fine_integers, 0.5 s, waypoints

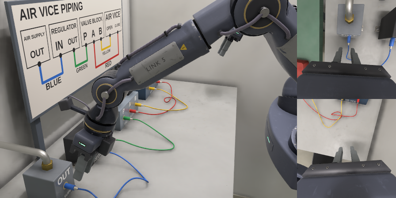R 374 -392 219, 37 12 -92, 30 -95 0, 24. L 623 417 99, 32 14 -94, 1 -99 -14, 27. Base. Camera 315 859 515, 28 -87 -40, -95 -31 1
37411,-39234,21916,-29859,-4621,-6040,2434,62292,41749,9945,-29566,207,-4922,2651,0,0,0

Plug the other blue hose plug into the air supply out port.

37387,-39246,21925,-29855,-4619,-6045,2434,52136,41438,18685,-30195,378,-4920,6029,1,-1,1
